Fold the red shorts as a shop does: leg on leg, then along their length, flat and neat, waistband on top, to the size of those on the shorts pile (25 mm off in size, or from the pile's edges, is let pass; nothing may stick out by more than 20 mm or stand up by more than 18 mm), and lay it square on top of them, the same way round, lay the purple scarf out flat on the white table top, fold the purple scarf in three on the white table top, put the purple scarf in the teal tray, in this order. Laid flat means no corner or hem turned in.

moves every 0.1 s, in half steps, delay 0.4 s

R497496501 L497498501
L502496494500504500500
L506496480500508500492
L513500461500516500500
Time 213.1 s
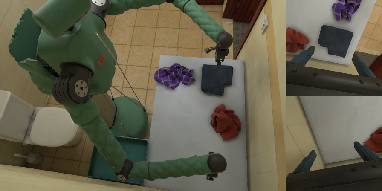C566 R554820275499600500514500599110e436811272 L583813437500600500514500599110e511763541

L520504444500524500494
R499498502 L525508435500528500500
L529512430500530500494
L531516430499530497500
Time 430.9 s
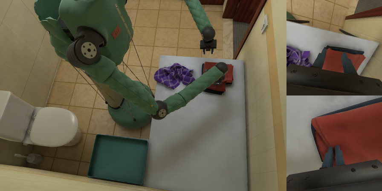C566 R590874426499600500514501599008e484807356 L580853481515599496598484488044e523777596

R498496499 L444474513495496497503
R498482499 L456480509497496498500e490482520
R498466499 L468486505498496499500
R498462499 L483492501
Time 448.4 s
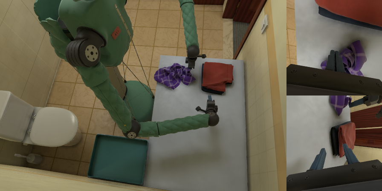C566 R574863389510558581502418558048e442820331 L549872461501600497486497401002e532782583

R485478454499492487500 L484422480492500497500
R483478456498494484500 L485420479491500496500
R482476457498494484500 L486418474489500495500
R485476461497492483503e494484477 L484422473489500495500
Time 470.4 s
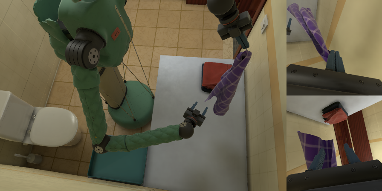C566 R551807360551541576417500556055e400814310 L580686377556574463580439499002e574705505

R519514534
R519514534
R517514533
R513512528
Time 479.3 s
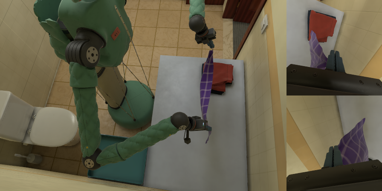C566 R556788320575566496435575513002e398786285 L574789449552584484584447491002e548751583

R495502504 L498504503
R494512506499498502500 L496514507
R491524506 L492526509
R491532506499500502500 L490536512
R490536508 L490540515
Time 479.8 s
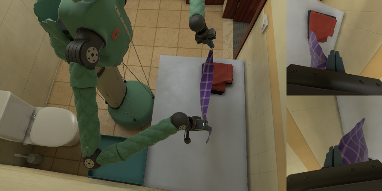C566 R556789320575566496435575513002e398786285 L574789449552584484584447491002e548751583

R489538510501500503500 L491540518
R489540510499500504500 L492542516
R490540508e501520517 L491542513
R490540508499500502500 L491542513
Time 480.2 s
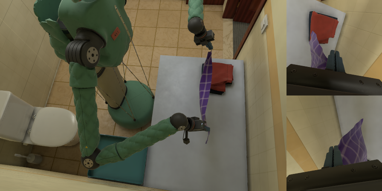C566 R554795321574567496434574512002e396787286 L573796451552584484584447491002e546753585

R490534508499500502500 L491538513
R491528506 L494530513
R494516506499500502500 L495518508
R495508504 L497506505
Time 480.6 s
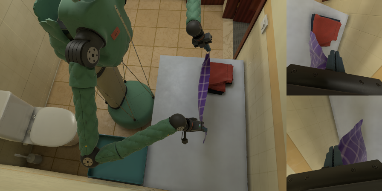C566 R552804323573568496432573512002e394789288 L571805454552584484584447491002e543756588

hold
hold
hold
hold
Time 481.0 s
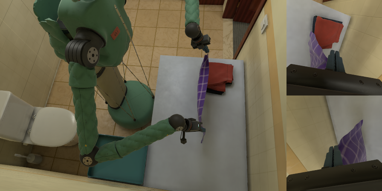C566 R551810324572569496431572512002e392791289 L571811455552584484584447491002e540758590

hold
R500496500
hold
R497496501
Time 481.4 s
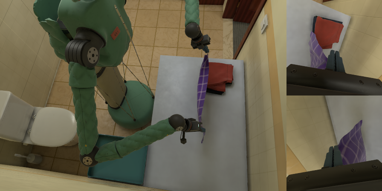C566 R551810324572570496431572512002e392791289 L571811455552584484584447491002e540758590

hold
hold
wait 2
R493500503 L493502503
R488506504 L487508506498500499500
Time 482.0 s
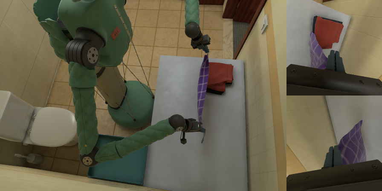C566 R551810323572569496431572512002e392791289 L571811455552584484584447491002e540758590

R479512503 L480516509498500496500
R473518501 L476520511499500494500
R469520504499500502500 L476522511501500496500
R470522506 L475522510501500496500e496510499
R471522505 L476522508499500494500
R473522504 L478520507
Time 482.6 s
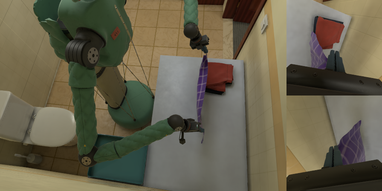C566 R549812324572570496431572512002e390791289 L569813456553583484583446491002e539759591

R478516505497502501500 L483516508499500497500
R485510505 L486512507
R492502505
R496500502
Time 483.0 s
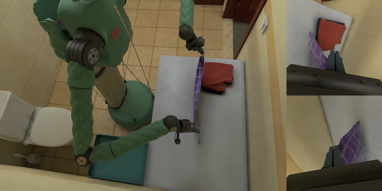C566 R543817324571570496431571512002e383790289 L564819458556581483581442491002e537762592

hold
hold
hold
hold
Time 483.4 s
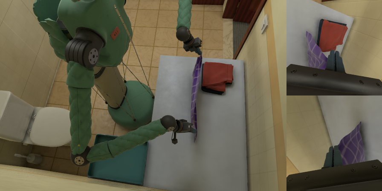C566 R540820325571570494431571512002e381790289 L561822459557581483580441491002e535764593

hold
hold
hold
hold
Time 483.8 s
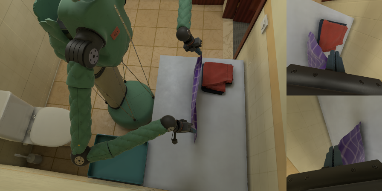C566 R540820325571570494431571512002e380790290 L561822459557581483581441491002e535763593

hold
hold
hold
hold
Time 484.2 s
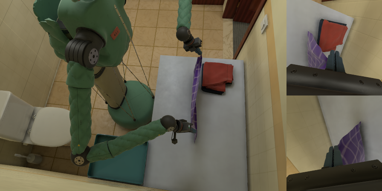C566 R540820325571570494431571512002e380790289 L561821459557581483581441491002e535763593

hold
hold
L506498502
R499496502 L514498500498498499500
L523498498
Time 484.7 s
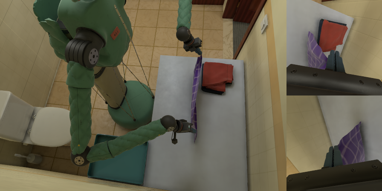C566 R540820325571570494431571512002e380790290 L561821459557581483581441491002e535763593

R498496499 L527498499
R496496499 L527496499501500498500
L523496498499500497500
R494496501 L516496498
R494496501500498500500 L510498499
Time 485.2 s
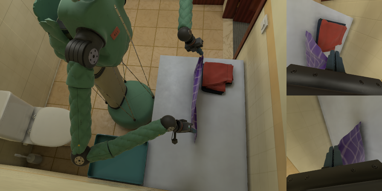C566 R540820325571570494431571512002e381790289 L564822458557580483580441492002e536763593

R494498501 L504498501501500498500
R493500503e505510508
R488504504 L491504503
R480508506502500501500 L480510506501498498500
